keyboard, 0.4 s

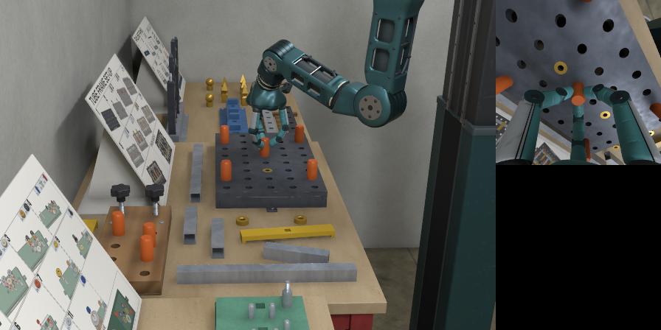R 50 560 1549, -1 100 1, 39 2 -92, 18, tips 0 -18 151, 15 8 151, -15 9 151. Base. Camera 599, 0 37 93, 100 -1 0

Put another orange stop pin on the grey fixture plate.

> f2 s1 z3 thumb 0 -17 8 index 22 13 14 middle -22 13 13
